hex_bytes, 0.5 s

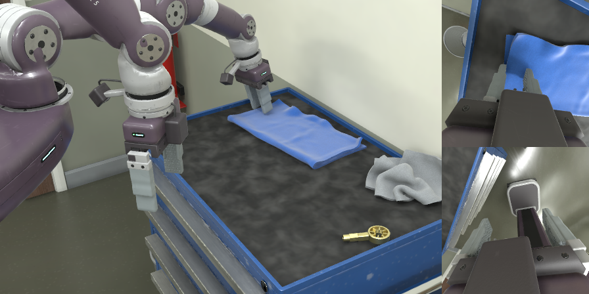R -120 483 754, 0 100 0, -30 0 -95, 94. L 63 680 1411, 21 97 8, 59 -6 -81, 34. Camera 708, -3 49 87, 100 6 0

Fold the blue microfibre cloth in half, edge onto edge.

8008008008008008000008017FC81A7FB80980DA49
